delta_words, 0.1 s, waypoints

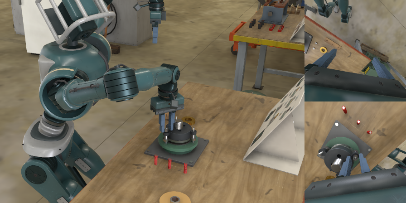R 65 716 1259, 0 100 0, -90 0 -44, 24. L 24 528 1747, 0 100 0, 4 0 100, 110. Base. Camera 822, 1 44 90, 100 -2 0

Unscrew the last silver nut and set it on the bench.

R right 1 down 1 tipaway 0 L down 1 B500500500
